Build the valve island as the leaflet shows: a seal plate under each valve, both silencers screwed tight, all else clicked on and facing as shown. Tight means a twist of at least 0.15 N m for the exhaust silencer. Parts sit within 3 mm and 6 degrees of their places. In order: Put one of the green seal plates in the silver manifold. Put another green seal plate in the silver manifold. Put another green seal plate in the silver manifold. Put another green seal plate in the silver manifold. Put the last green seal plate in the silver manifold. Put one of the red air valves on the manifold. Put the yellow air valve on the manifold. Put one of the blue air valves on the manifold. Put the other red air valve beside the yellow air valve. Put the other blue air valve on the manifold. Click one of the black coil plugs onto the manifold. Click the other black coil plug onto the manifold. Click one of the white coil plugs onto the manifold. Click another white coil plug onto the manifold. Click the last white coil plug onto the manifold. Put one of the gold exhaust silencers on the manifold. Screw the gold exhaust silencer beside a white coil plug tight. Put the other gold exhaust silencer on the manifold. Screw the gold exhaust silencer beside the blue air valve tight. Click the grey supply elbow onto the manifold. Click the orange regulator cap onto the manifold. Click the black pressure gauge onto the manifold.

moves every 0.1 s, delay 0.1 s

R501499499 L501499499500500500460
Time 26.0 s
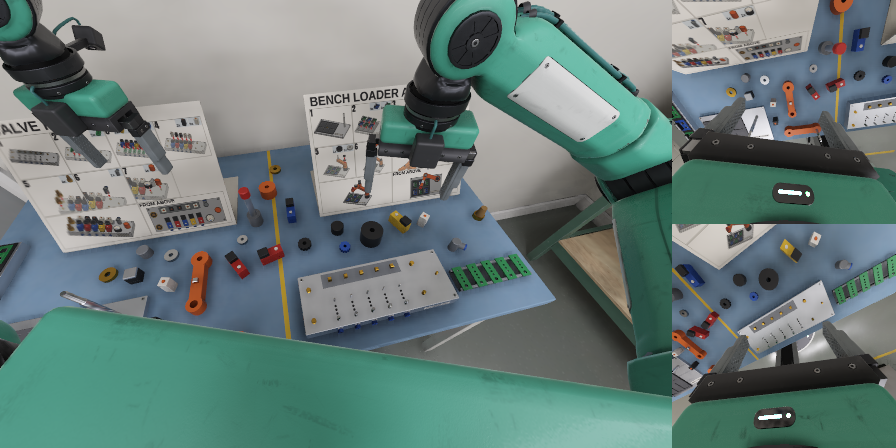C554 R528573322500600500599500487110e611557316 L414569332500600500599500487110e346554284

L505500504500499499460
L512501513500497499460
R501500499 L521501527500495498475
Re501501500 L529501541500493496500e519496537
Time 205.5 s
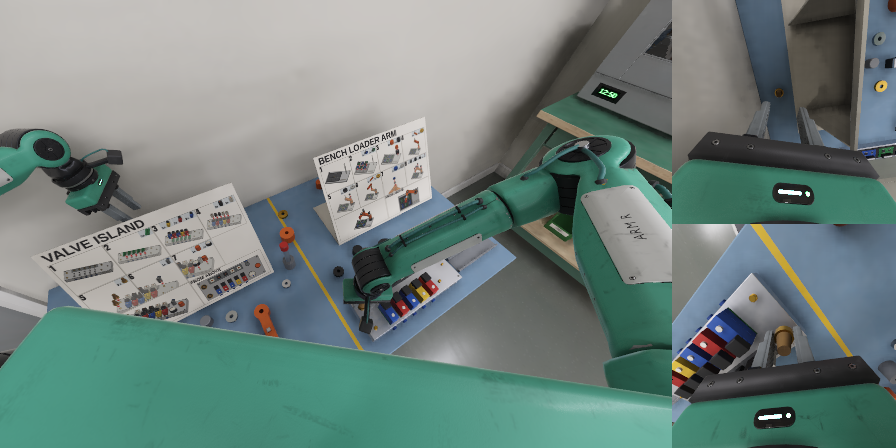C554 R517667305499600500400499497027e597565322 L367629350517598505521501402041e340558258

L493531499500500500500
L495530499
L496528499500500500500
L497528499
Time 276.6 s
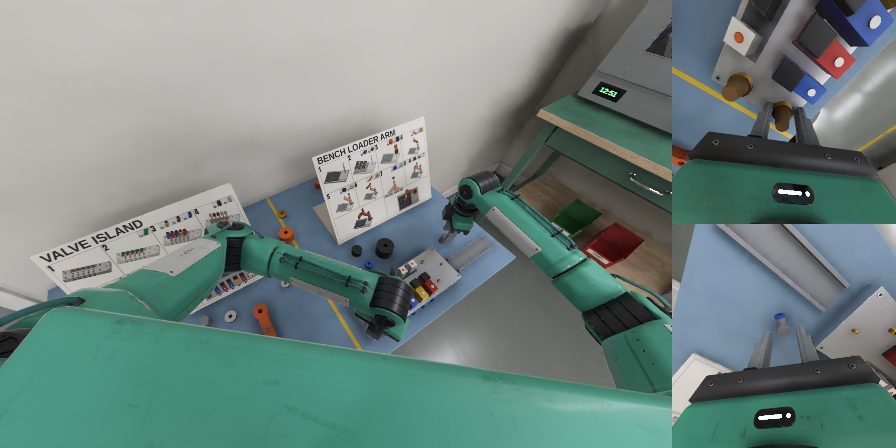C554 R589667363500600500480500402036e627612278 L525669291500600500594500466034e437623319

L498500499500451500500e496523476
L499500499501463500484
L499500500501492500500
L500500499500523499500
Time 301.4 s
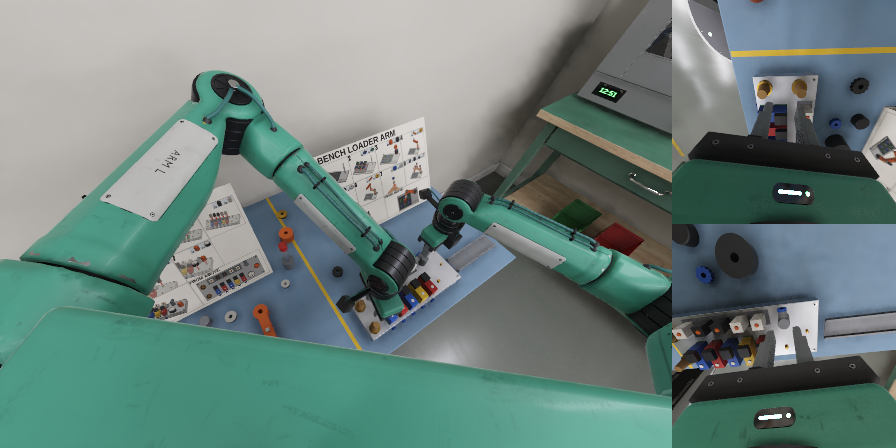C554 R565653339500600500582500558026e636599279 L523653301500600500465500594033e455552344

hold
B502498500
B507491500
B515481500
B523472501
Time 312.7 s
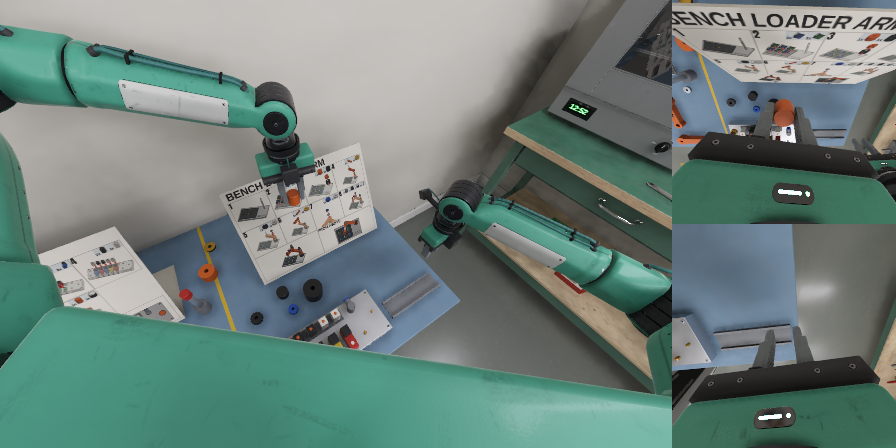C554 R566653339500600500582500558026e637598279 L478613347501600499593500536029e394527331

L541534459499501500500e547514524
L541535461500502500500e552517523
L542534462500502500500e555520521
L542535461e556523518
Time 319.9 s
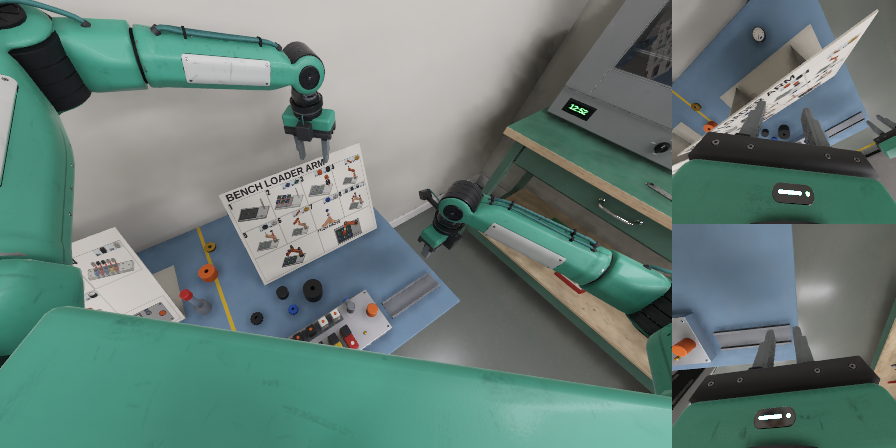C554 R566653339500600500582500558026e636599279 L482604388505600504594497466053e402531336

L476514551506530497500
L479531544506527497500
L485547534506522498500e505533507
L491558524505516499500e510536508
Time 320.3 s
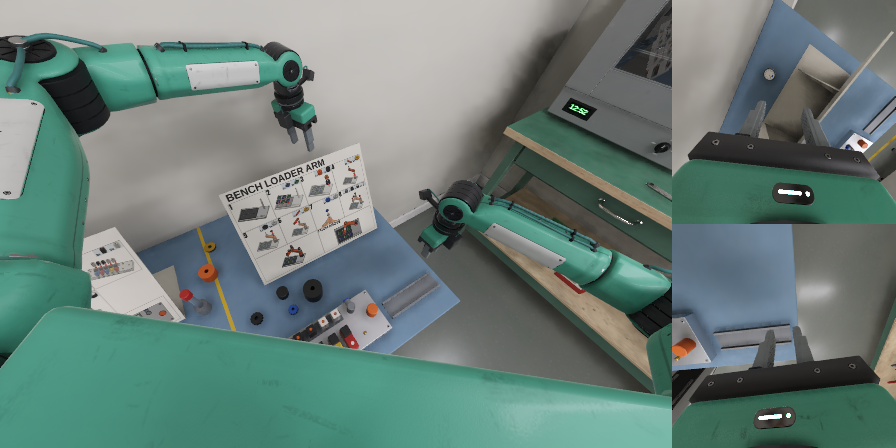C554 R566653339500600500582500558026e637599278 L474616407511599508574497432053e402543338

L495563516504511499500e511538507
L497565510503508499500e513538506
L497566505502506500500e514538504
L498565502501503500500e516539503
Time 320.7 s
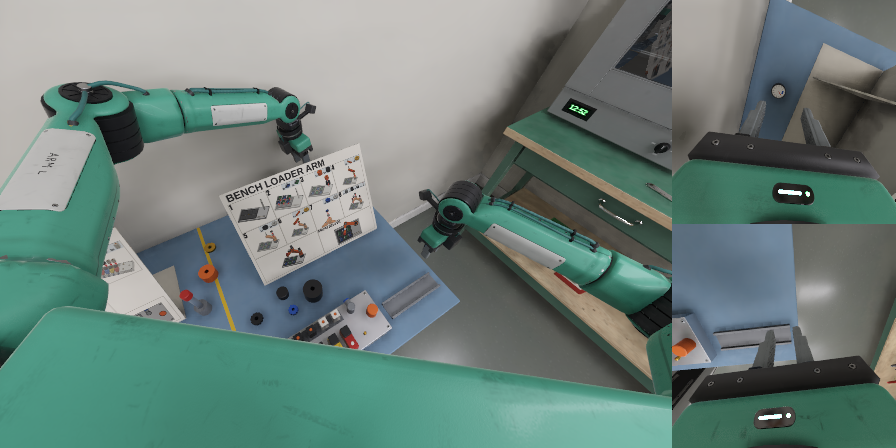C554 R566653339500600500582500558026e636599278 L471643413513599510564499423053e406558340

L499560501501502500500e517539502
L500550500e517533501
L501539499e516525500
L501525499
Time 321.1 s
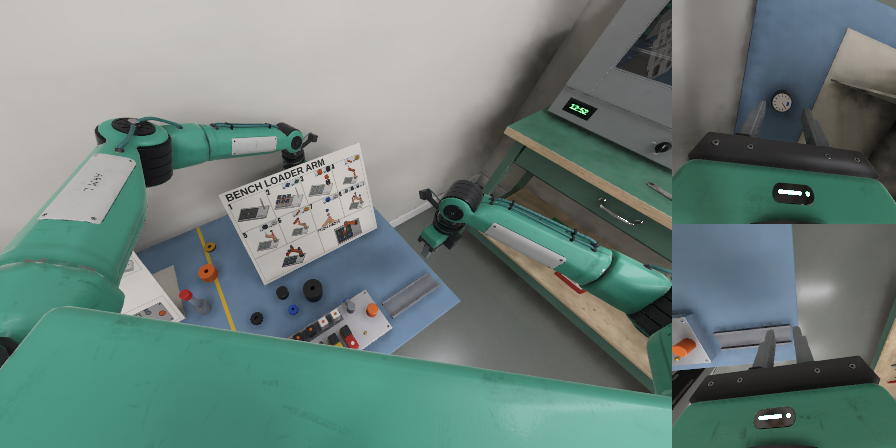C554 R566653339500600500582500558026e636598278 L471665414514599510562499422053e412571340

L500515498
L500507499501500499500
hold
L499500499
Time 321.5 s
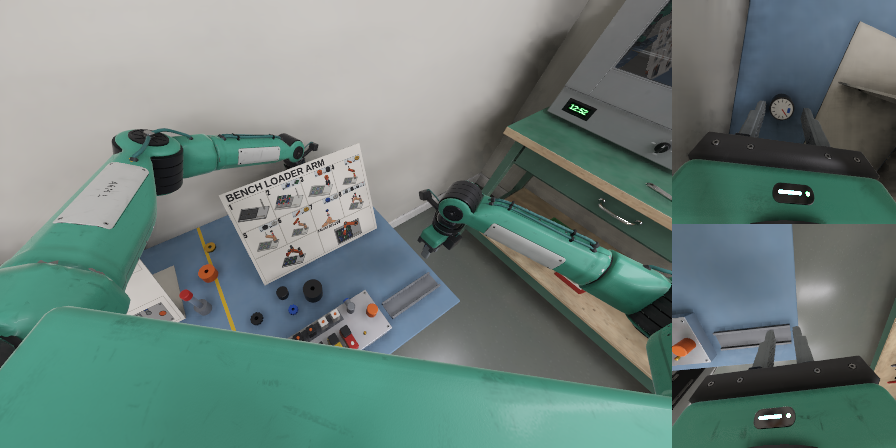C554 R566654339500600500582500558026e636599278 L471670414514598511562499422053e413574340

hold
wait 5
L499507500500503500500
L499515501500505500500
L499515500
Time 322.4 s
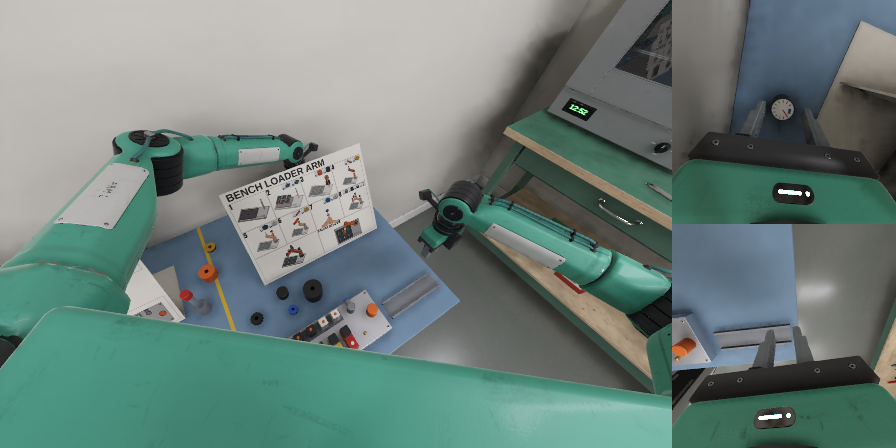C554 R566654339500600500582500558026e636599278 L471672414515598510560499420053e415577340

L499510499
L500504499
L500501498
hold
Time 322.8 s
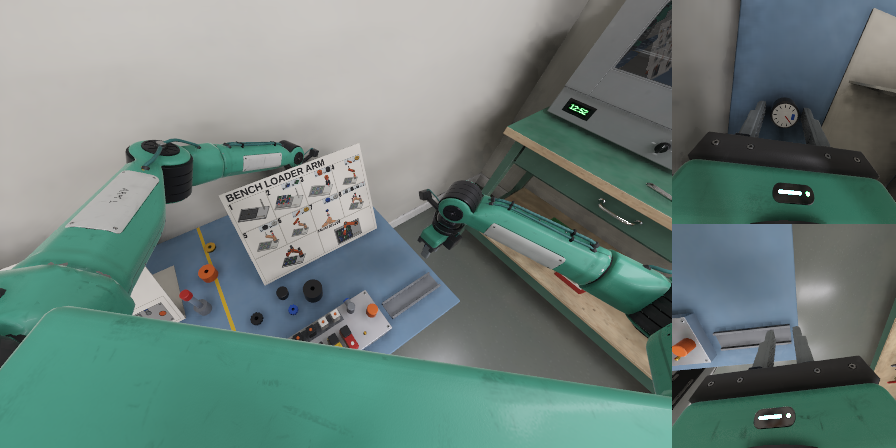C554 R566654339500600500582500558026e636599278 L471676414515598510559499419053e416579340

L499499499500500500475
hold
hold
hold
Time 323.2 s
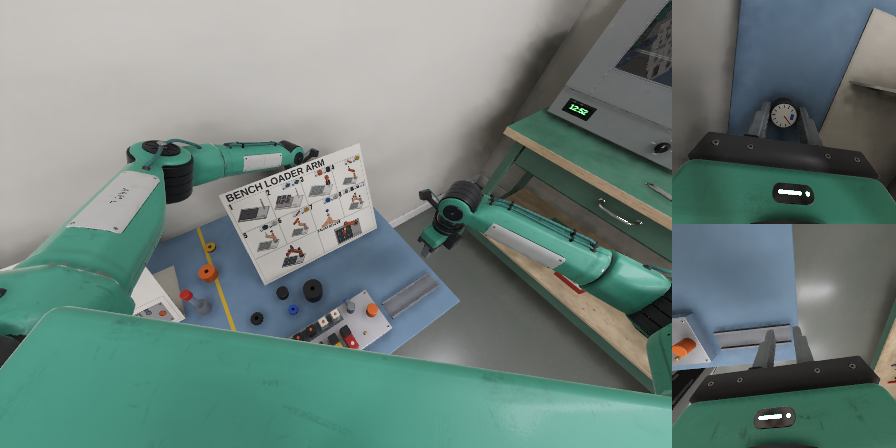C554 R566654339500600500582500558026e636599278 L471676414515598510559499419039e416579340

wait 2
L500488498
L500475498
L499458496501501500500e487473503
L499446492e481465501
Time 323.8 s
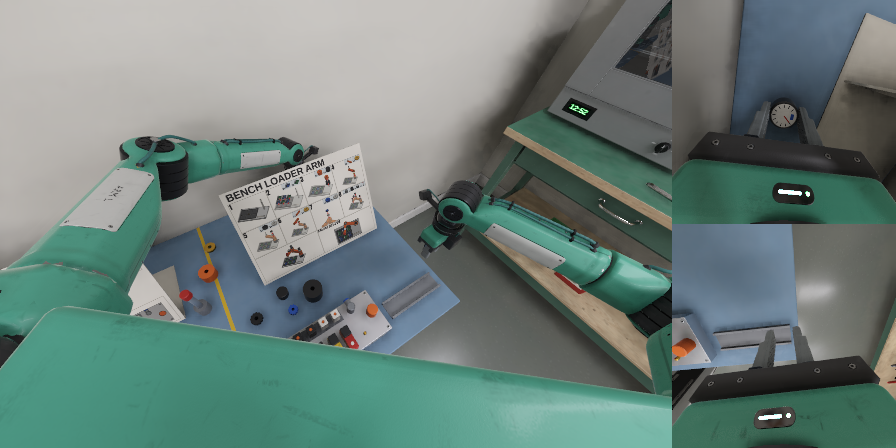C554 R566654339500600500582500558026e636599278 L471670414515598510559500419039e411572340

L500437489500501500500e480462499
L501435486e481464497
L501438486500501500500e483467496
L500442486500502500500e486469495
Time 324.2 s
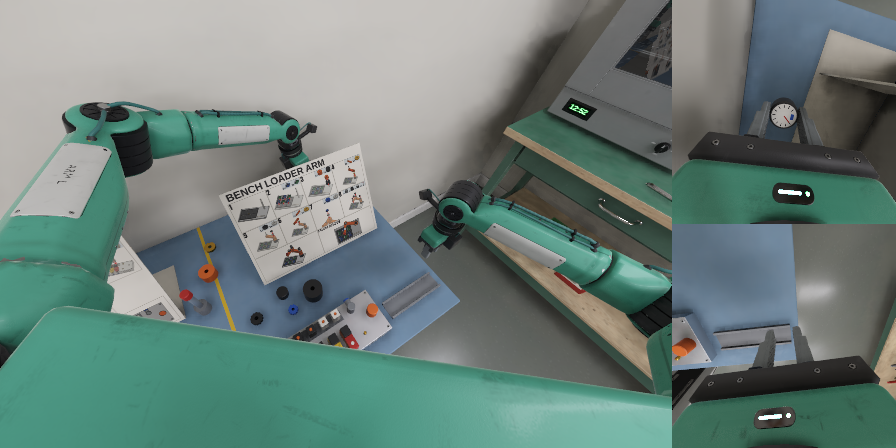C554 R566653339500600500582500558026e637599278 L471644410515598511558501418039e402556338

L500441485500502500500e487469494
L501438484500502500500e486472492
L503439479500502500500e488472492
L505445473e489473491
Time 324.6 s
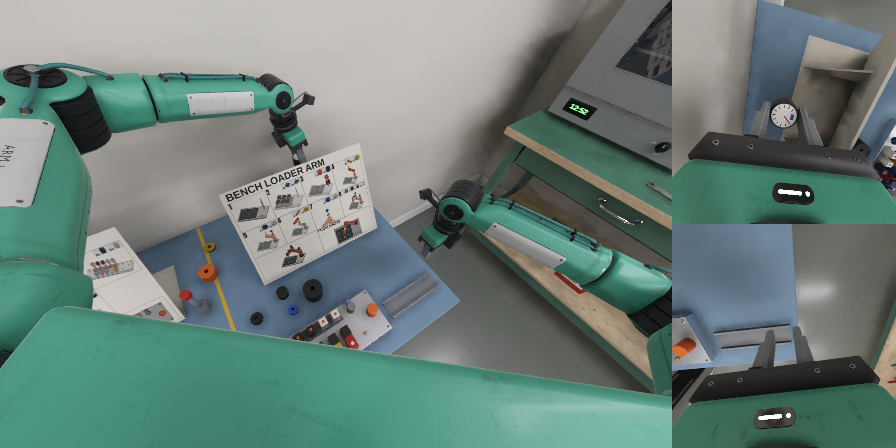C554 R566653339500600500582500558026e636598278 L471622404515598512556501417039e396546336

L509453465500502500500e489475490
L514464456e489480490
L519482448499501500500e493486493
L523498444e499494498
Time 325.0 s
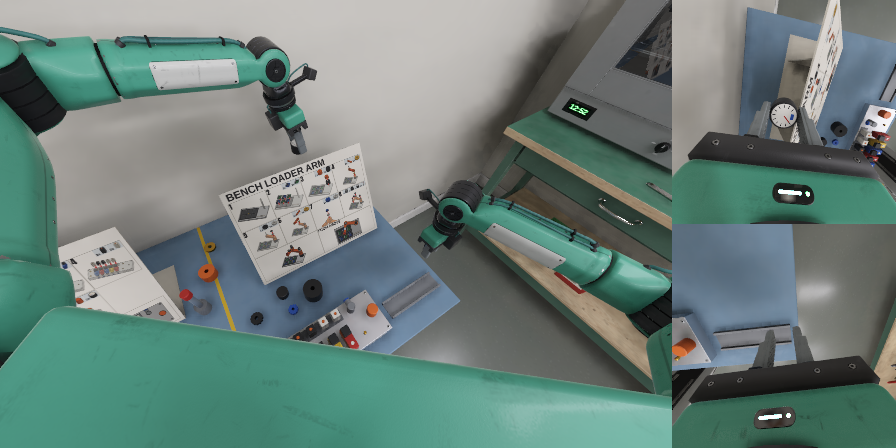C554 R566653339500600500582500558026e637599278 L476601388515598512554502416039e390533330

L526514443498501499500e504500502
L526523445
L524528446
L522529447499500500500
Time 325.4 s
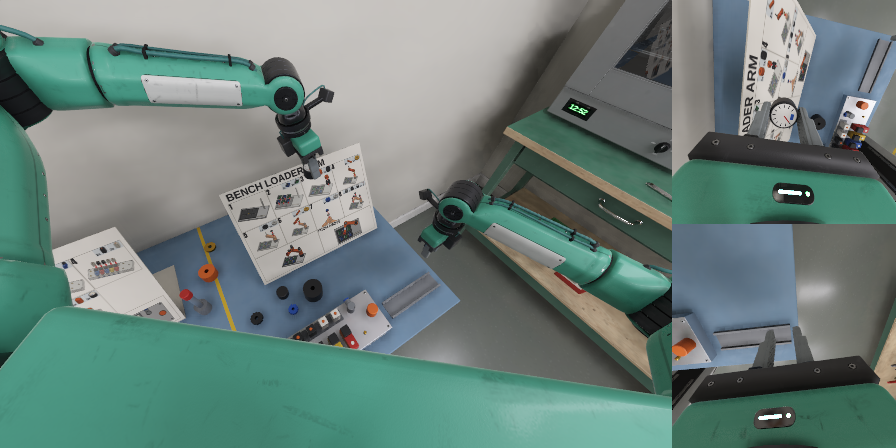C554 R566653339500600500582500558026e636599279 L487608365516598510553500415039e391534332

L522530447e518508511
L523531447499500500500e523508513
L522531448
L521531448
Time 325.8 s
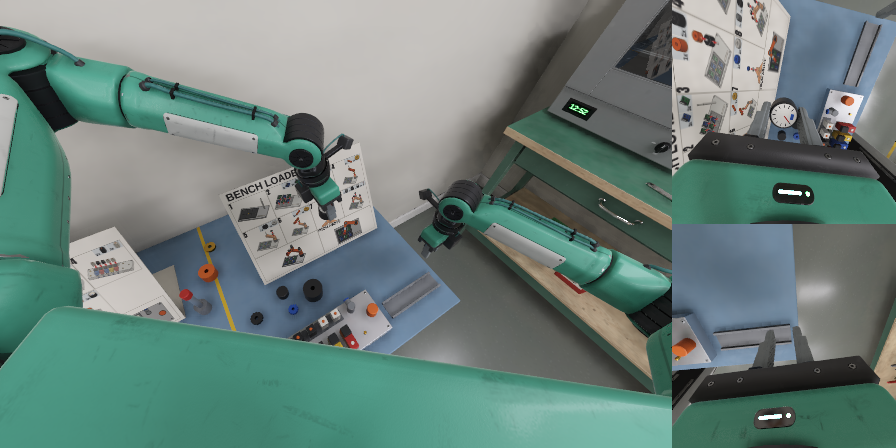C554 R566653339500600500582500558026e636598279 L496621343516598510553500416039e401538337

L520533448499501500500
L519535448
L520535448e543529513
L521535448e547532511
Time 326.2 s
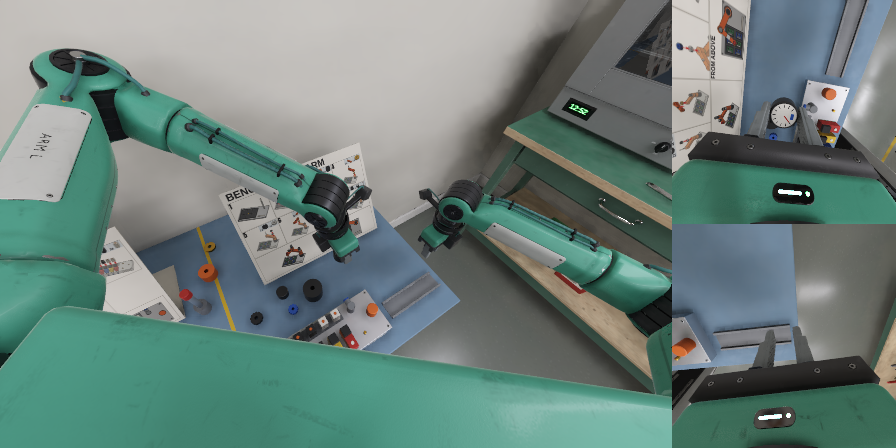C554 R566653339500600500582500558026e636598279 L505636321515598509553499415039e417549343

L520535449
L519534451501500500500
L518533455
L516533460
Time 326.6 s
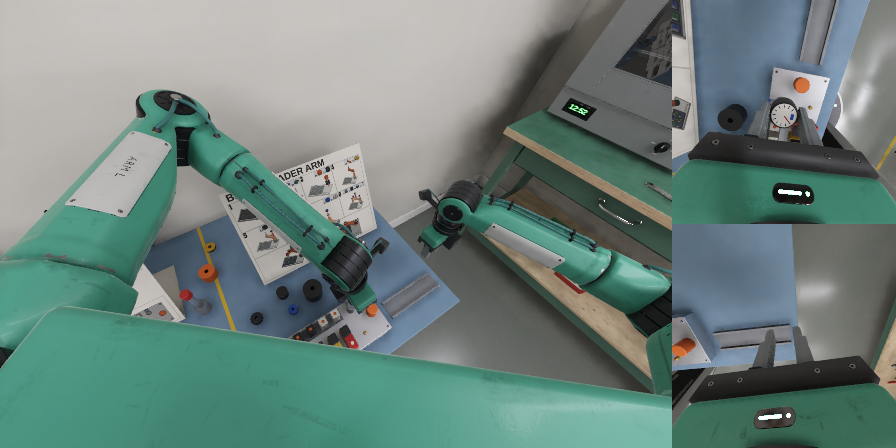C554 R566654339500600500582500558026e636599279 L514652300515598509553500415039e438567345

L511529471e528531494
L506523482e517521495
L502515492
L499509497
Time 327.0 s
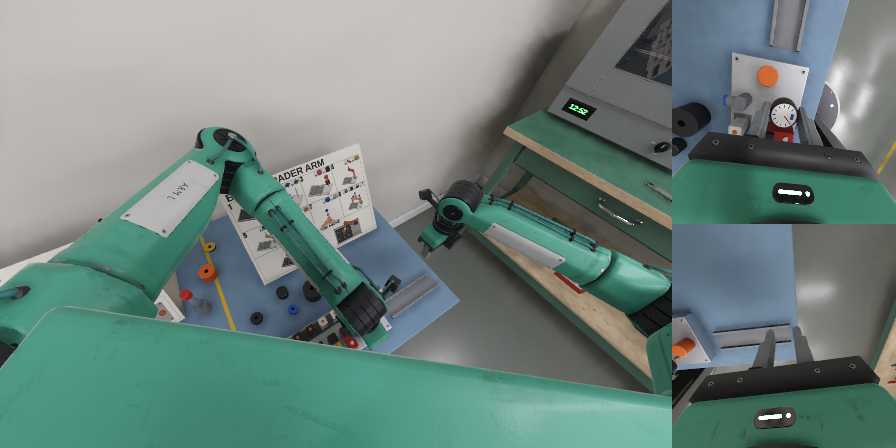C554 R566653339500600500582500558026e636599279 L518663289515598509553500415039e446577343

hold
L499500499
hold
hold
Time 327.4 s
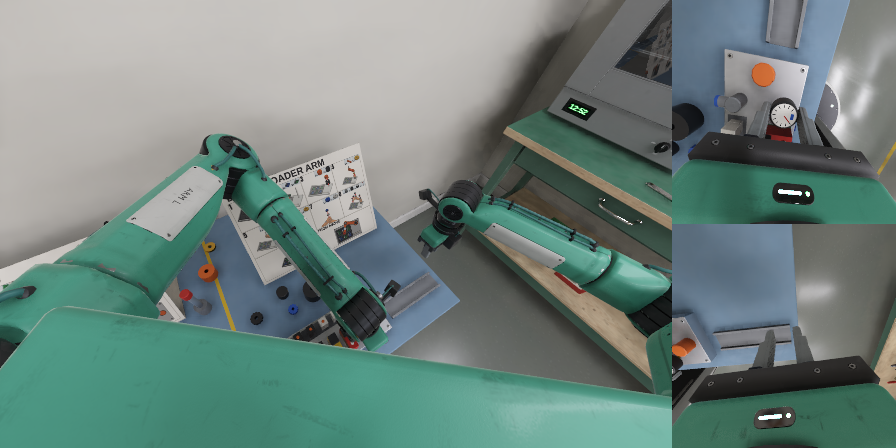C554 R566653339500600500582500558026e636599279 L519665289515598509553500415039e446578342

hold
hold
L498500500
hold
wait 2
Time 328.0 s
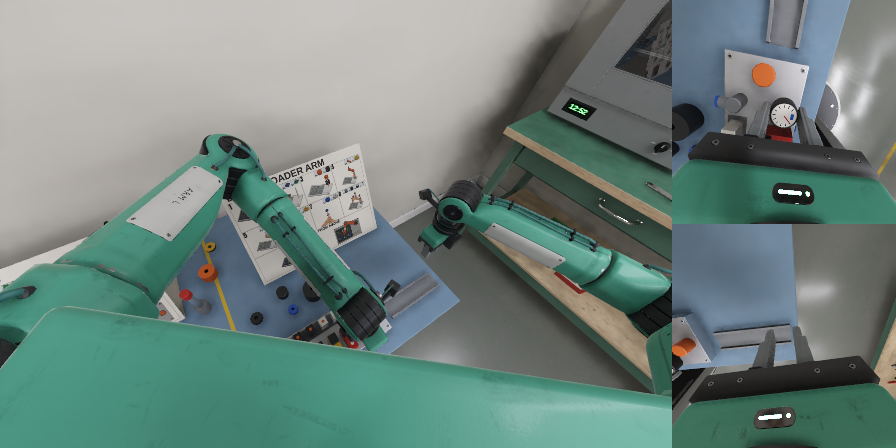C554 R566653339500600500582500558026e636599279 L518665289515598509553500415039e446578342

hold
L499500499
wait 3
L499500499
L498501498
L498503498
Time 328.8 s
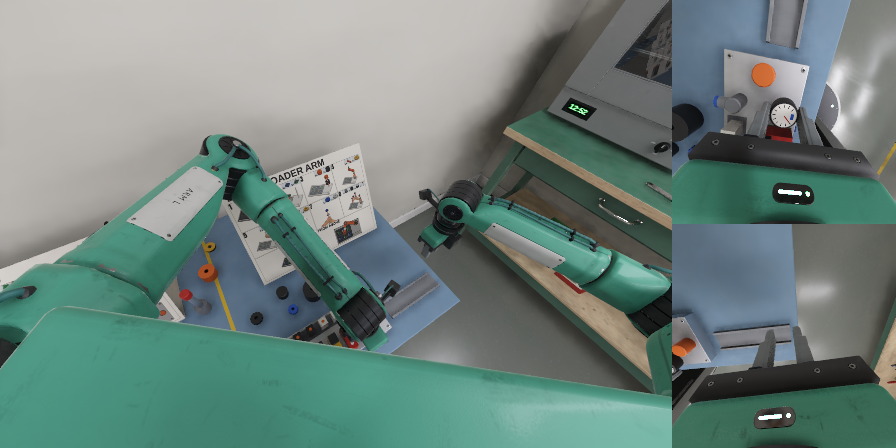C554 R566653339500600500582500558026e636599279 L518665289515598509553500415039e446578342

L499504498
L499505499
L498506499
L498506499
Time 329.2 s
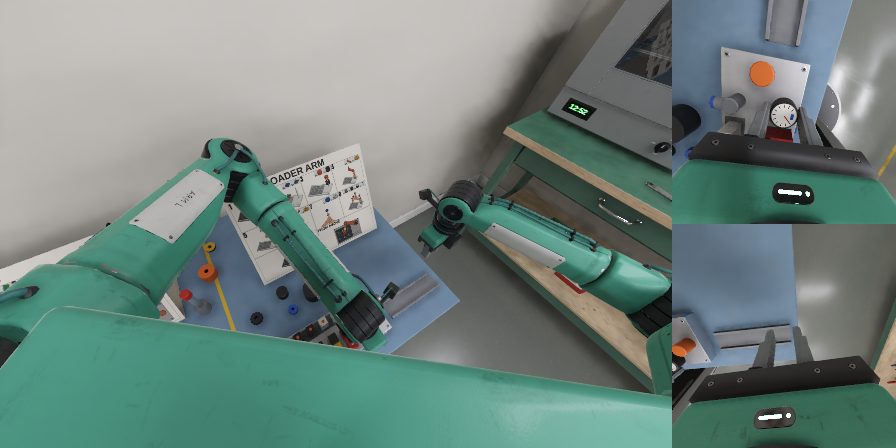C554 R566653339500600500582500558026e636599279 L518668289516598510553500415039e446580342

L498505499
L498505499
L498507499
L498510499
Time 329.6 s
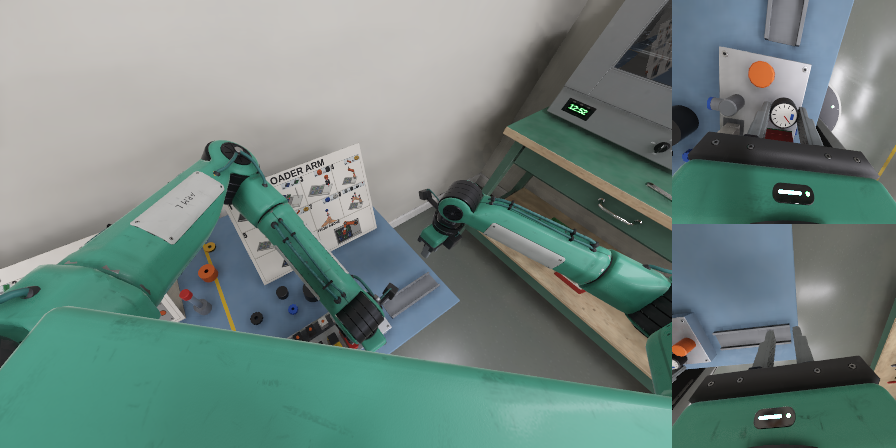C553 R566653339500600500582500558026e636599279 L518669289516598510553500415040e446581342

L499499499
hold
hold
hold
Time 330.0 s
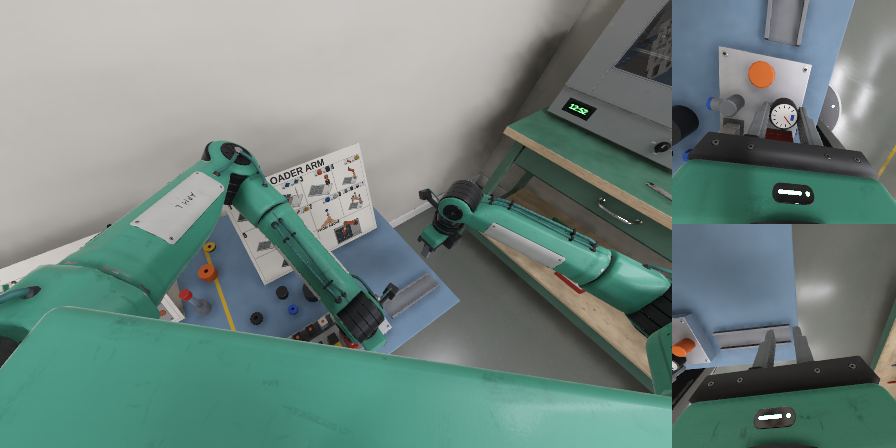C554 R566653339500600500582500558026e636599279 L518669289515598509553500415040e446581341

hold
L499499499
hold
L498499499
L498498499
hold
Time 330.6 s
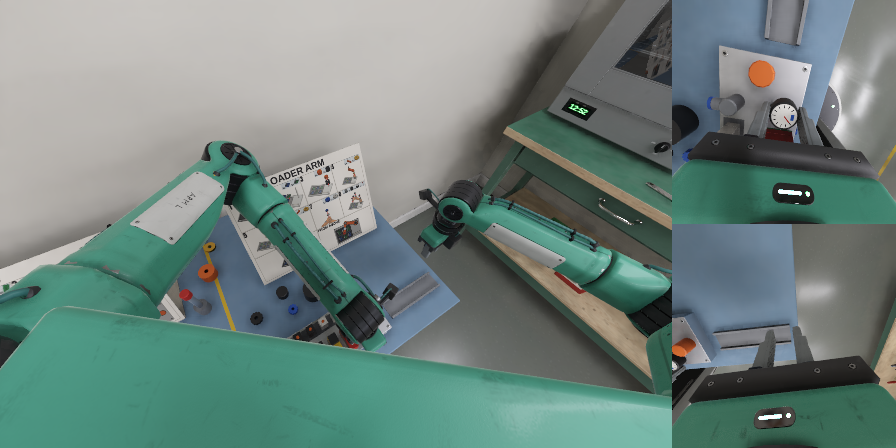C554 R566653339500600500582500558026e636599279 L518668289516598509553500415040e445581342

hold
hold
L499495499
L499491499
L499491499
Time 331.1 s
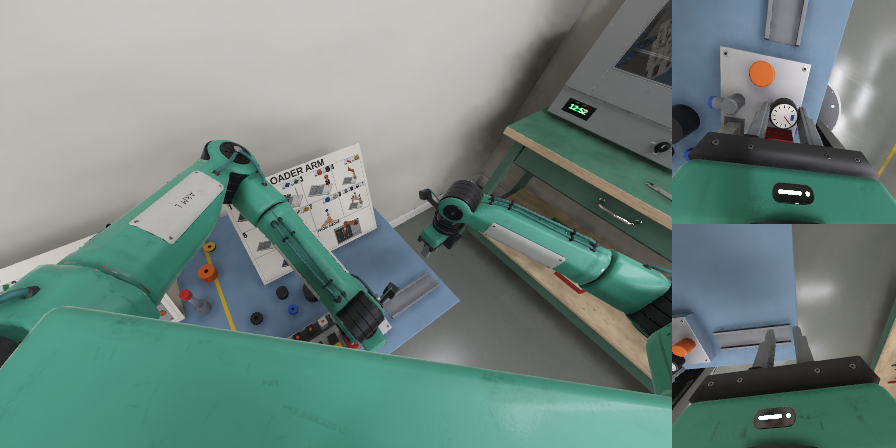C554 R566653339500600500582500558026e636599279 L518667289515598509553500415040e445580342

L499493500
hold
hold
hold
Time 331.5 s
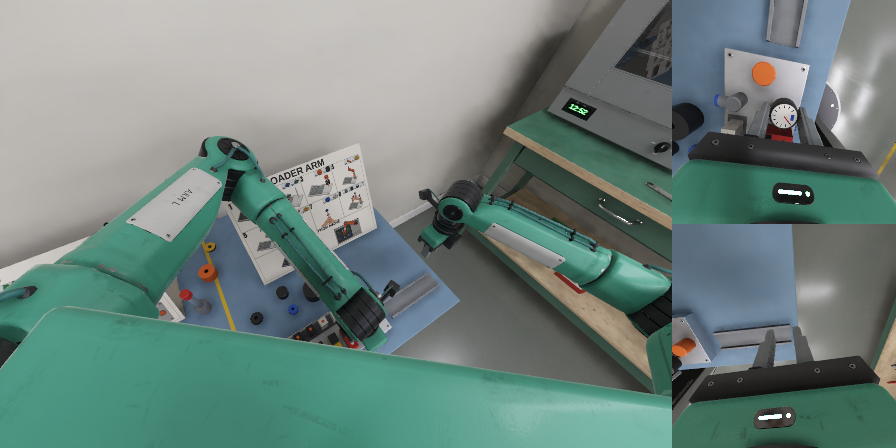C554 R566653339500600500582500558026e636599279 L518665289515598509553500415040e445579342

L499499499500504500500
L499499499500508500500
L499499499500510500500
L499500499500510500500e502490502
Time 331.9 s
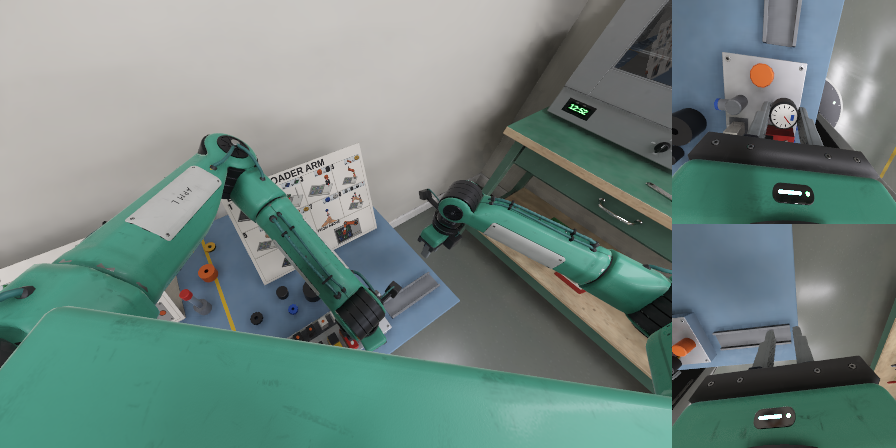C554 R566653339500600500582500558026e636599279 L518665289516598508545500411040e446577343

L499499499500510500500
L499499499500510499500
L499499499500509499500
L499499499500509500500
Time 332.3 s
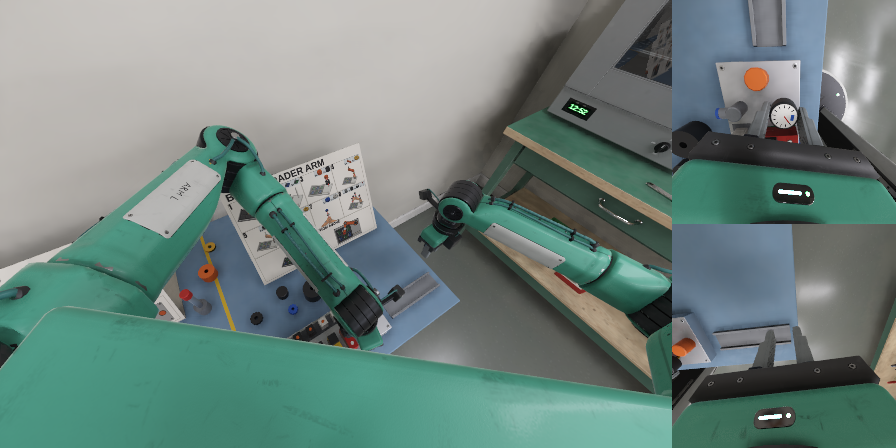C554 R566653339500600500582500558026e636599279 L518665289518598505531500405040e446574343

L499499499500510500500
L499499499500510499500
L499499500500510499500
L499499499500509499500
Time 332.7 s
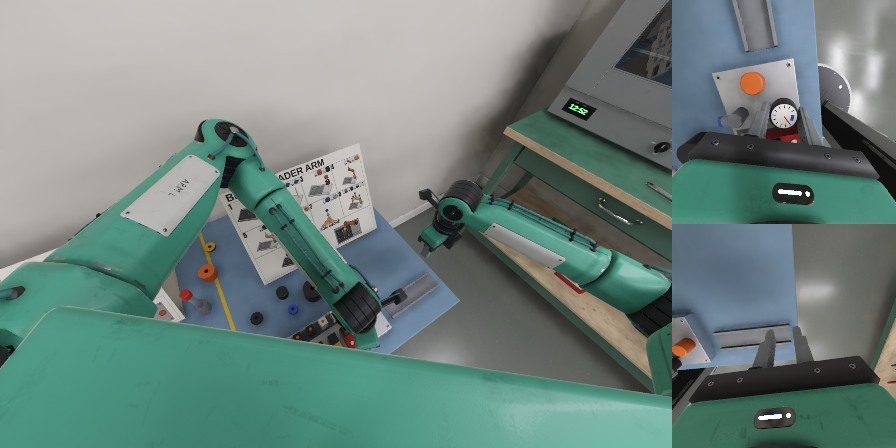C554 R566653339500600500582500558026e636599279 L518665289519598503519499402040e446572344

L499499499500508500500e503491501
L499499499500506500500
L499500500
hold
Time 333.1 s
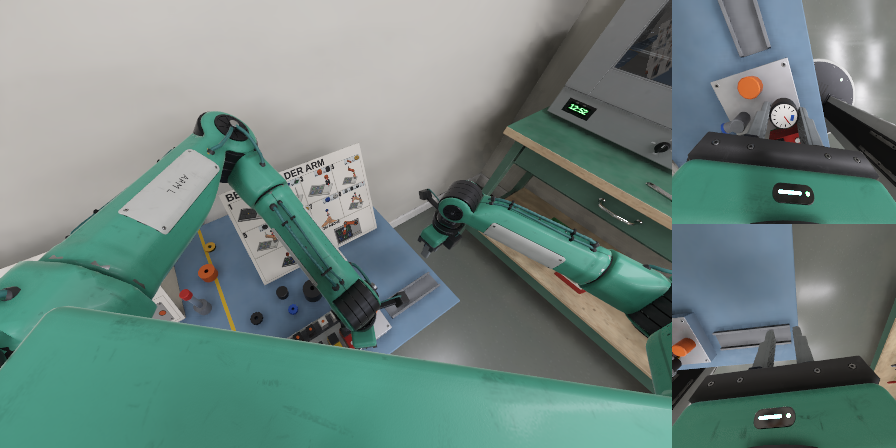C554 R566653339500600500582500558026e636599279 L518665289519598501508499400040e447568344

hold
hold
L499499499501497500500
L499499499500491500500
L499499499500486500500
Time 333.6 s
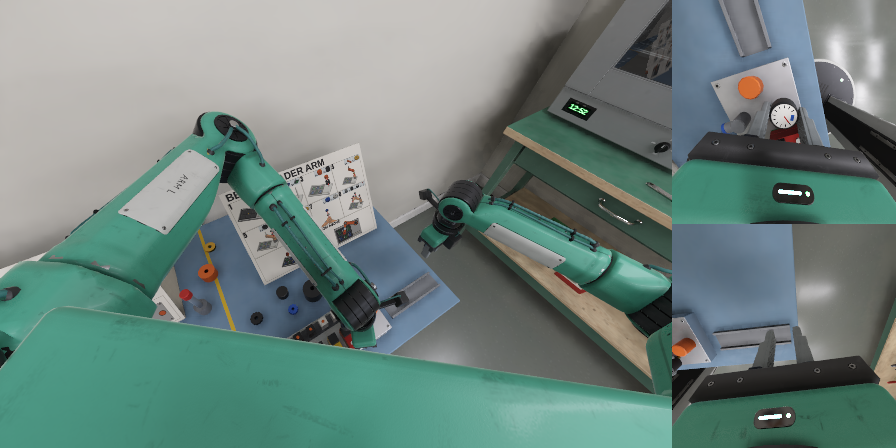C554 R566653339500600500582500558026e636599279 L518665289519598502512500401040e447570344

L499500499500484501500
L499500499500485501500e500509498
L499500499500485500500
L499499499501484500500
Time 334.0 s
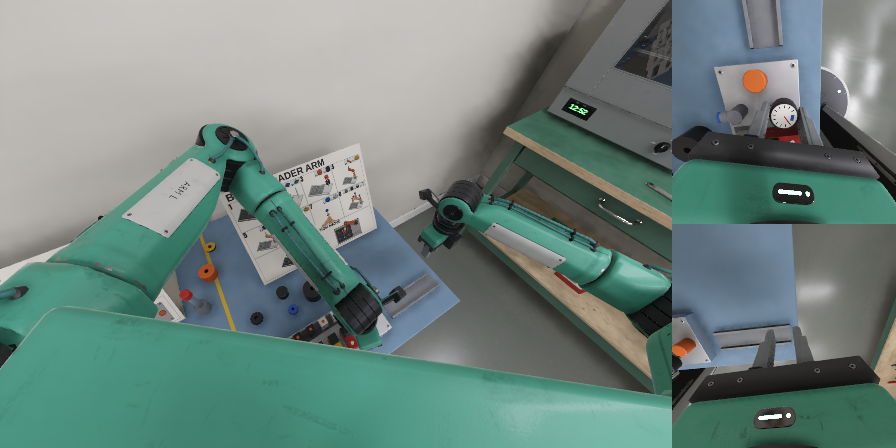C554 R566654339500600500582500558026e636599279 L518665289517598506534500406040e446575343

L499500499501484500500
L499501499500488500500
L499503499
L499504499
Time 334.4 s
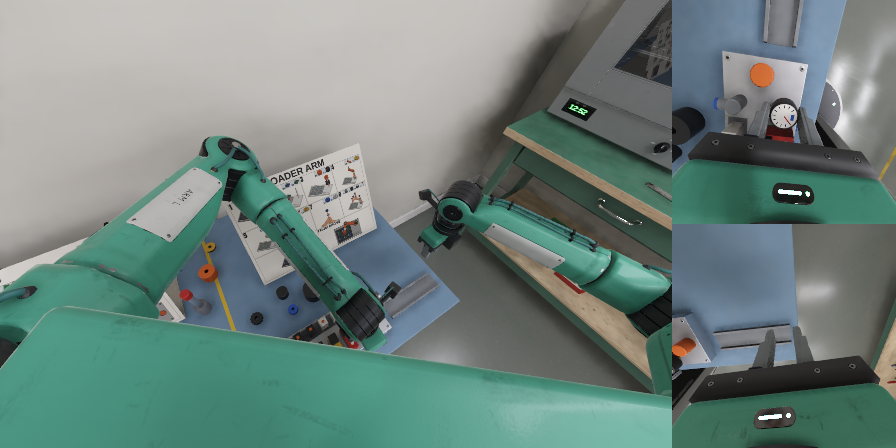C554 R566654339500600500582500558026e636599279 L518666289515598509552500414040e445580342

L499504499
L499505499
L499505499
L499505499e501501500
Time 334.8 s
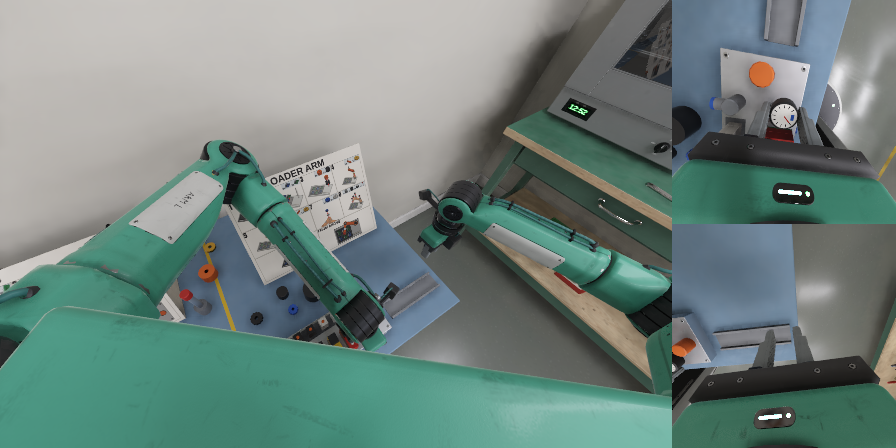C554 R566654339500600500582500558026e636599279 L518668289515598509552500414040e445582342

L499505499e501501500
L499505499e500502499
L499506500e499503499
L499509500e499505499
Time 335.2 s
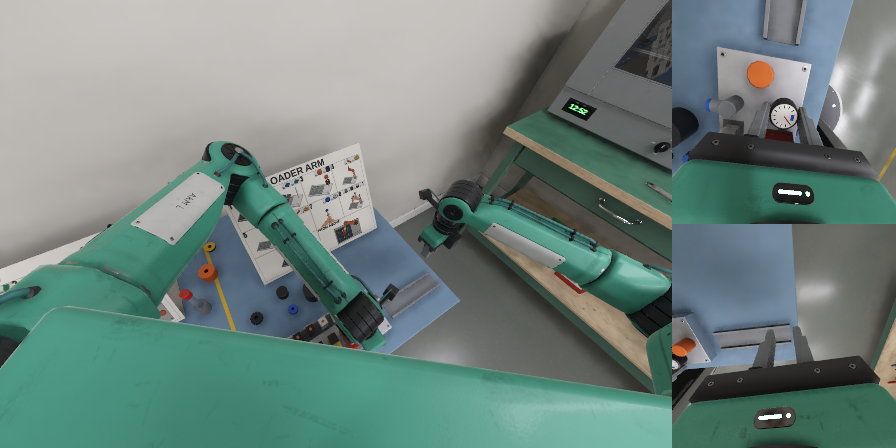C553 R566654339500600500582500558026e636599279 L518670289516598509551500414040e446582342

L499499500e499499500
hold
R499498500
hold
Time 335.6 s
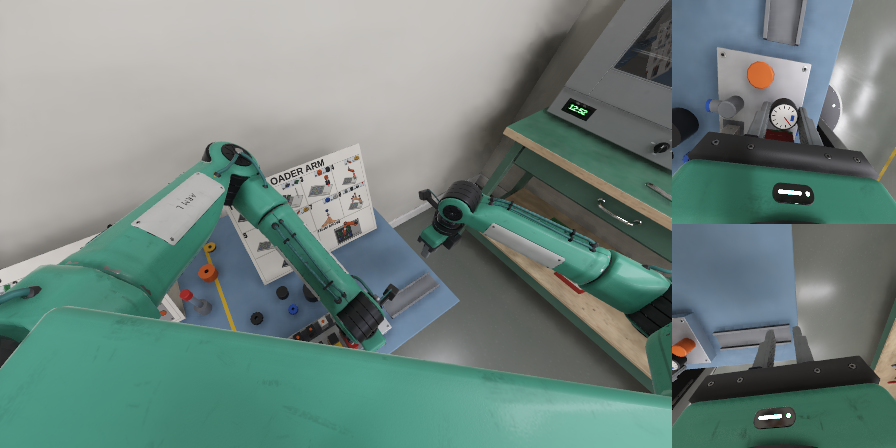C554 R566654339500600500582500558026e636599279 L518670289515598509551500414040e445582341

hold
hold
hold
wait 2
L499494499
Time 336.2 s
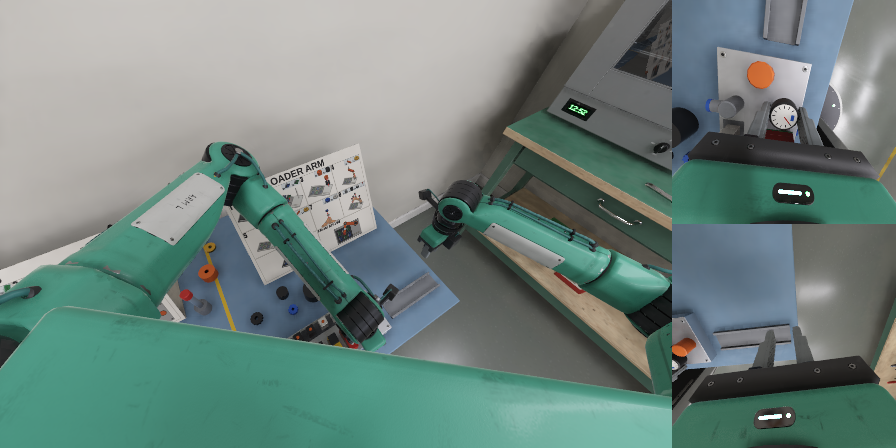C554 R566654340500600500582500558026e636599279 L518670289515598509551500414040e446582342

L499490499
L499490499
L499493499
hold
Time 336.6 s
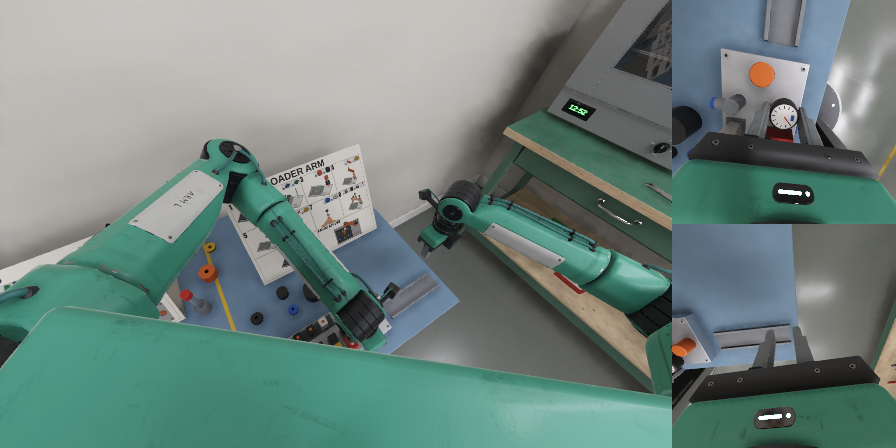C554 R566654340500600500582500558026e636599279 L518667289516598509551500414040e445580342

hold
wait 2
L498500498501501499500
L498501498501502499500
L498503499
